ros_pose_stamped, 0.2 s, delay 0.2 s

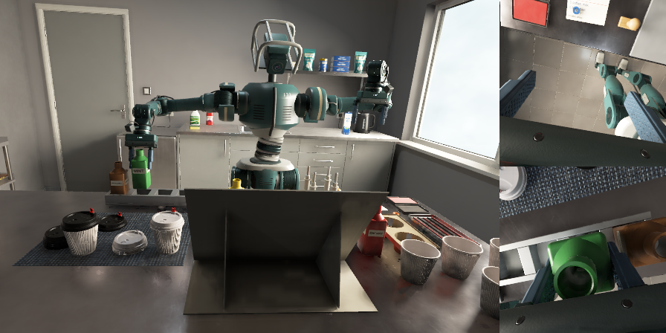R 367 -532 147, 33 0 -94, 0 -100 -1, 55. L 279 380 342, 0 0 -100, 0 -100 0, 110. Base. Camera 1462 -202 467, -96 8 -27, 7 100 5
right_pose: {position: {x: 0.3671, y: -0.5324, z: 0.1469}, orientation: {x: -0.986, y: 0.002, z: -0.169, w: 0.003}}
right_gripper: {position: 0.0554}
left_pose: {position: {x: 0.2788, y: 0.3805, z: 0.3423}, orientation: {x: 1.000, y: 0.001, z: 0.000, w: 0.000}}
left_gripper: {position: 0.1100}
base: {forward: 0.0000, left: 0.0000, turn_left: 0.000}

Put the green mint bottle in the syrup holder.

right_pose: {position: {x: 0.3687, y: -0.5317, z: 0.1396}, orientation: {x: -0.986, y: 0.002, z: -0.169, w: 0.003}}
right_gripper: {position: 0.0458}
left_pose: {position: {x: 0.2789, y: 0.3806, z: 0.3425}, orientation: {x: 1.000, y: 0.001, z: 0.000, w: 0.000}}
base: {forward: -0.0001, left: -0.0001, turn_left: 0.000}
